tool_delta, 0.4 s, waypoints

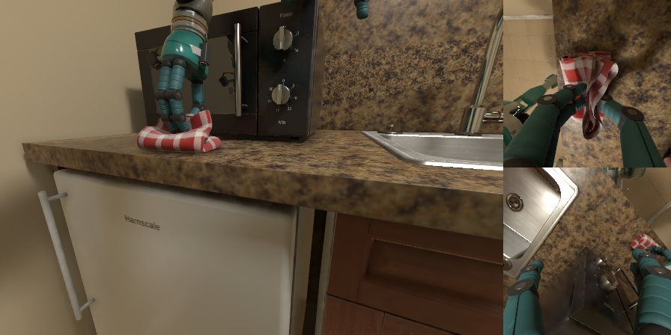R 127 -180 376, 0 100 0, -92 0 -39, 126, tips 0 -75 146, 12 74 147, -12 74 147. L -121 16 351, -9 97 -23, 35 25 90, 3, tips 0 14 147, 12 -7 148, -12 -6 147. Camera 969, 0 26 97, 100 0 0

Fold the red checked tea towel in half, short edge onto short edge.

R500500500 L500505501494500500521t500519500i500482500m500481501
